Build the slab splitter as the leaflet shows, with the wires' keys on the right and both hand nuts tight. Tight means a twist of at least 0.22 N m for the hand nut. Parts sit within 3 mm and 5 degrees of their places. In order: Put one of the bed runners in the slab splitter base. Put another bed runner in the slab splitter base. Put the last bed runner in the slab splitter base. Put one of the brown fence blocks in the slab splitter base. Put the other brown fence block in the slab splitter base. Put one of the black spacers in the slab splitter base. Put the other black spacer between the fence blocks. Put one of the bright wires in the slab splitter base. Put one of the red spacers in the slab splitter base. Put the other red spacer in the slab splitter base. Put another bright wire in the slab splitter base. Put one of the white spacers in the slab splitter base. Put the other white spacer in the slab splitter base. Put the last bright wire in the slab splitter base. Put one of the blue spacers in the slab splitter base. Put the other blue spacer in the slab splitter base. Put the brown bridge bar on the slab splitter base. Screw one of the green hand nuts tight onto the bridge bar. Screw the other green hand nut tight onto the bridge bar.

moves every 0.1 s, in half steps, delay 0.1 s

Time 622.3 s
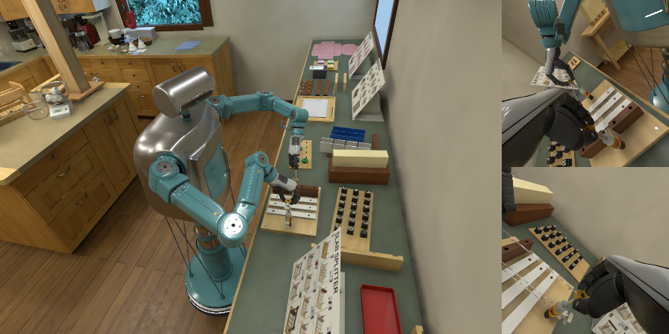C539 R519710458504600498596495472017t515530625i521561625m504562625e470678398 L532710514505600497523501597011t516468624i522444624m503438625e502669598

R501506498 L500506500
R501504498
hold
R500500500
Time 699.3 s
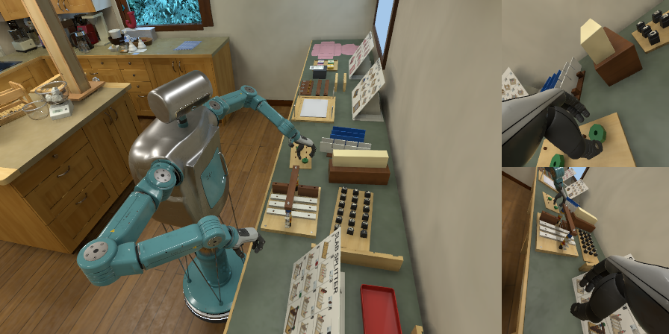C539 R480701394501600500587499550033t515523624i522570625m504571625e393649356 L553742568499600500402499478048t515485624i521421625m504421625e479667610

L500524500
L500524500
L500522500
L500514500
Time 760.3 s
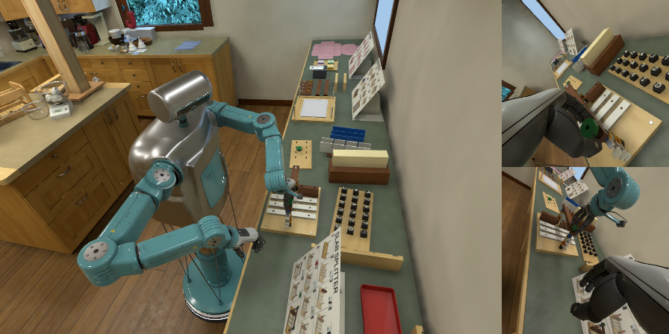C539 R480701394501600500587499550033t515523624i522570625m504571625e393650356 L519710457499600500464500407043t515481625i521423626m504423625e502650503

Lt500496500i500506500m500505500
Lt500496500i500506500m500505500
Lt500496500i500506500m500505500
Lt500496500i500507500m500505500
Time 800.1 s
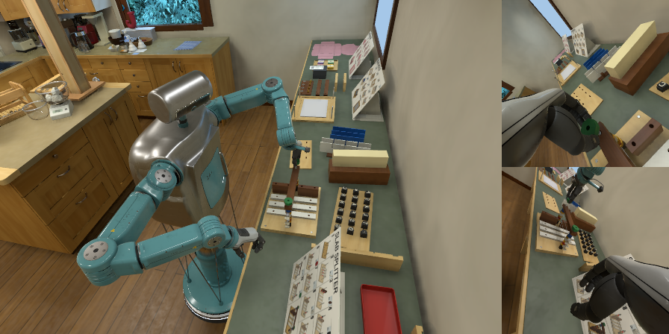C539 R480701394501600500587499550033t515523624i522570625m504571625e393649356 L533704512500600499467499406026t515475624i520433625m504434625e513636557

L502516501e498488495
L502514501498500499500e498490495
hold
hold
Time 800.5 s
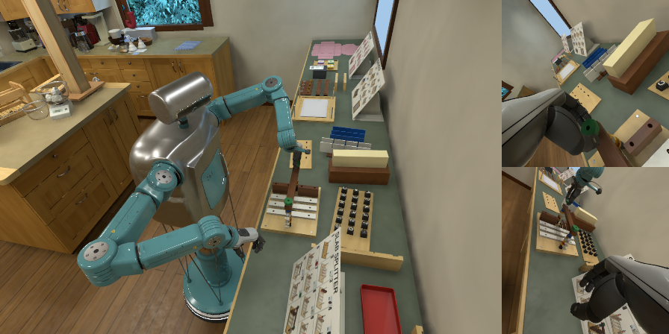C539 R480701394501600500587499550033t515523624i522570625m504571625e393650356 L534707513501600498467498406026t515475624i520433625m504434625e513635556

hold
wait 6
L498504499503500503500
L497506501505500504500e500494489
L499504502503500503500e500492491
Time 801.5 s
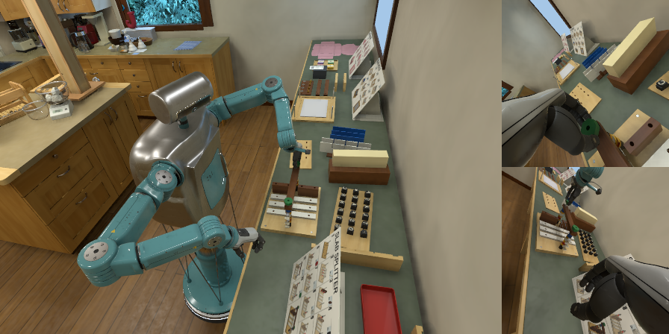C539 R480701394501600500587499550033t515523624i522570625m504571625e393650356 L534707513500600498467498406026t515475624i520433625m504434625e513635556

Re500502500 L500500500
hold
hold
hold
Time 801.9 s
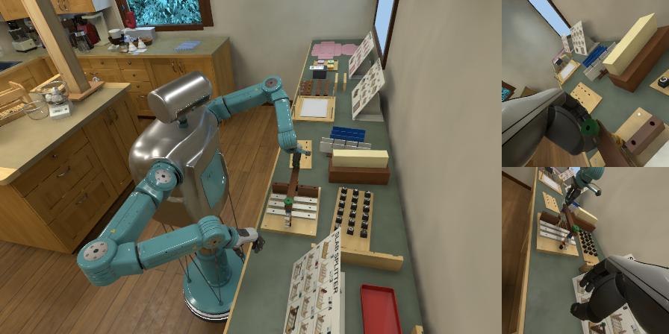C539 R480701394500600500586500550033t515523624i522570625m504571625e393650356 L533708513498600500467499406026t515475624i520433625m504434625e513635555

hold
hold
L500500500
hold
hold
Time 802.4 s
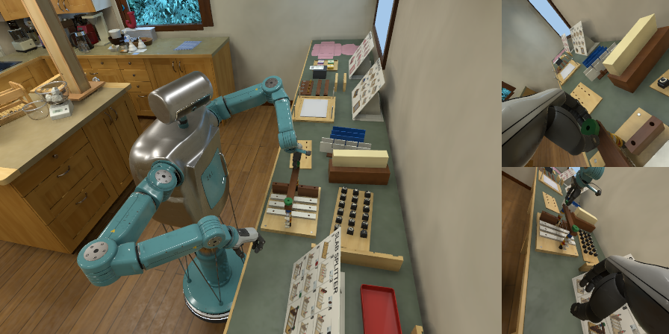C539 R480701394501600500587499550033t515523624i522570625m504571625e393650356 L534708513498600500467499406026t515475624i520433625m504434625e513635555

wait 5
L499502502
L499506502
L499508502
L500508500
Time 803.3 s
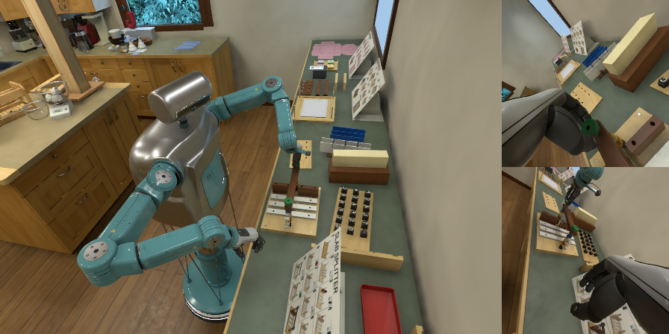C539 R480701394501600500587499550033t515523624i522570625m504571625e393650356 L533708513498600500467499406026t515475624i520433625m504434625e513635555

L500506500
L499506502
hold
L500506500
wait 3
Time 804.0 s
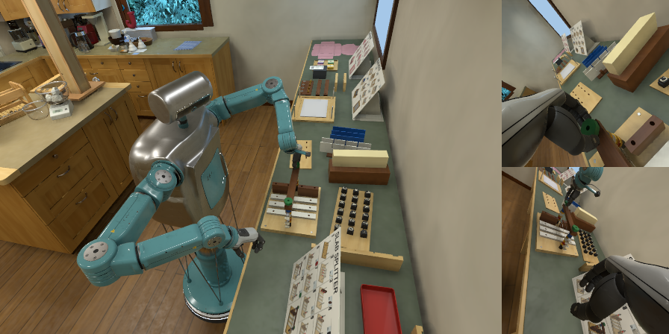C539 R480701394501600500587499550033t515523624i522570625m504571625e393650356 L533709513499600500467499406026t515475624i520433625m504434625e513636555

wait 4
L499506502500516500500e498492505
L500506500500532500500
L500506500499540502500
L499506502499540502500
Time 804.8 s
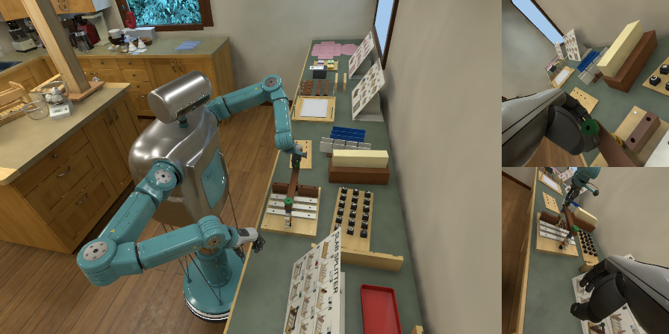C539 R480701394501600500587499550033t515523624i522570625m504571625e393649356 L533709513499600500454500411026t515475624i520433625m504434625e513634556

L497506501499540502500
L497506501500540500500
L499506502500540500500t500481495i500513497m500505498
L499506502499542502500e491492529
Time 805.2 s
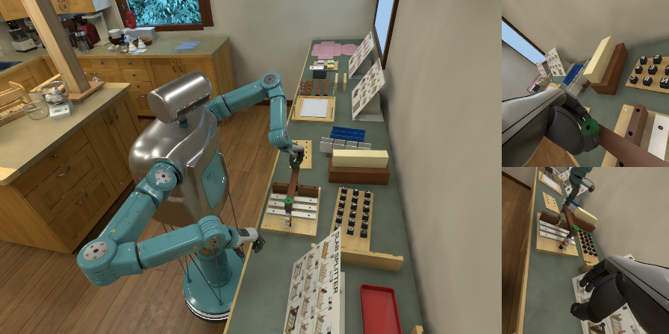C539 R480701394501600500587499550033t515523624i522570625m504571625e393649356 L533709513499600500430500428026t516475624i520433625m504435625e512633561

L499506502499542502500
L499508502499540502500
L499508502499540502500
L497508501499540502500
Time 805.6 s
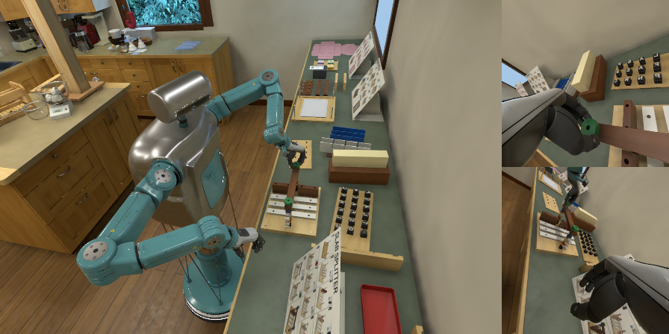C539 R480701394501600500587499550033t515523624i522570625m504571625e393649356 L533709513499600500412499452026t515475624i521433625m504435625e510632567

L497508501499540502500
L497508501499540502500e486500536
L497508501500542500500e485500535
L497508501500538500500e486504536
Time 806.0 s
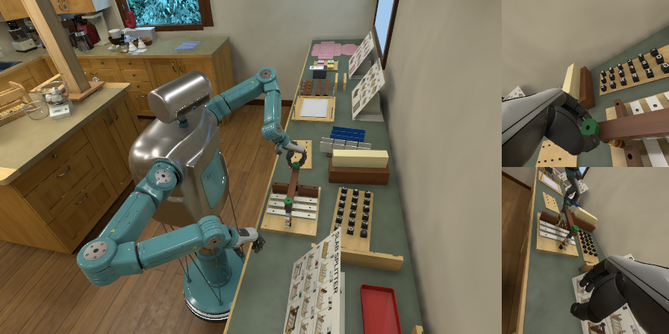C539 R480701394501600500587499550033t515523624i522570625m504571625e393649356 L533709513499600500402499479026t515475624i521433626m504435625e507632574

L497508501499524502500e491506525
hold
hold
hold
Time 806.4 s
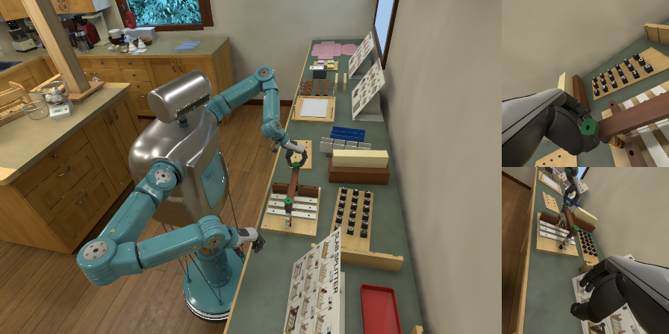C539 R480701394501600500587499550033t515523624i522570625m504571625e393649356 L533709513499600500400499493026t515475624i521433626m504434625e505632579

hold
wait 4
L497508501501534503500e487522534
L497510501501566503500e472534568
L497508503499580502500e462536575
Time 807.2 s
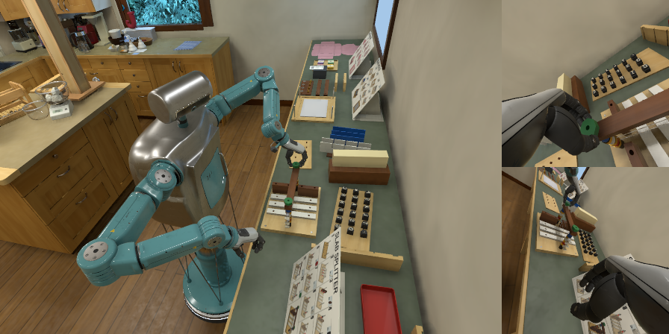C539 R480701394501600500587499550033t515523624i522570625m504571625e393650356 L533709513499600500400499502026t514475624i521433626m503434625e504633582

L497508503499582502500e462532566
L497508503499582502500e466524551
L498510504499582502500e474506534
L498510504497578501500e484498517
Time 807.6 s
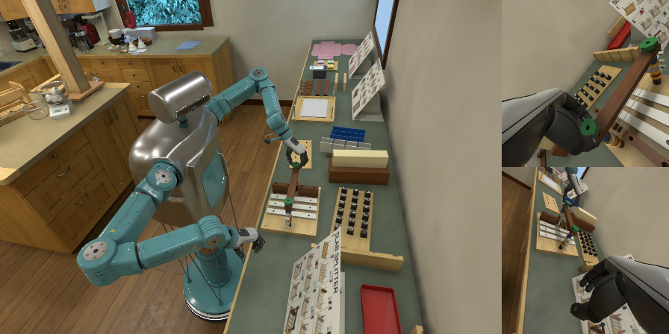C539 R480701394501600500587499550033t515523624i522570625m504571625e393649356 L533709513499600501418499557026t514475624i521433626m503434625e497639595

L498508504497570501500e492502508
L498508504500568500500e502526505
L498508504500570500500e508546501
L498510504499572502500
